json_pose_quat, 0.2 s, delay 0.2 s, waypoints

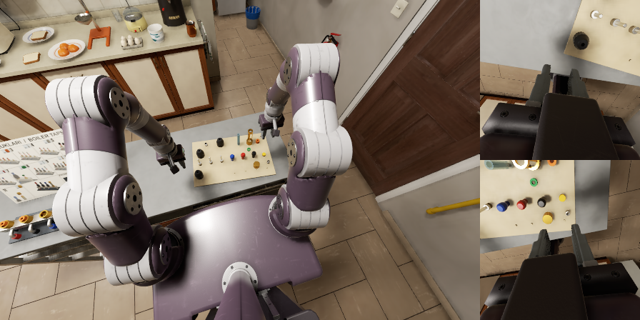R 435 -273 1041, 0 1 -100, -3 -100 -1, 36. L 397 146 1021, 0 0 -100, 0 -100 0, 31. Base. Camera 4 -19 1714, 45 -12 -89, -27 -96 0
{"right": {"position": [0.435, -0.273, 1.041], "rotation": [0.003, -1.000, 0.017, -0.001], "gripper": 0.036}, "left": {"position": [0.397, 0.146, 1.021], "rotation": [0.002, -1.000, -0.001, 0.000], "gripper": 0.031}, "base": [0.000, 0.000, 0.000]}

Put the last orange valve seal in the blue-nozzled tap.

{"right": {"position": [0.447, -0.274, 1.033], "rotation": [0.003, -0.992, 0.126, 0.001]}, "left": {"position": [0.410, 0.137, 1.006], "rotation": [0.000, -1.000, 0.004, 0.000], "gripper": 0.034}}
